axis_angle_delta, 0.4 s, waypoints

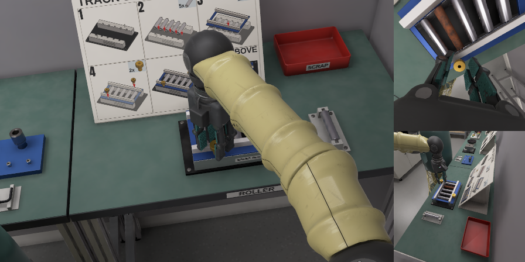R 619 -28 933, 0 -1 -100, 18 -98 1, 35. Camera 219 -543 1700, 38 55 -74, 77 -63 -7

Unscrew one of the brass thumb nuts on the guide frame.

position: 0.0 0.0 0.0; rotation: -0.02 0.00 -1.00 28.4
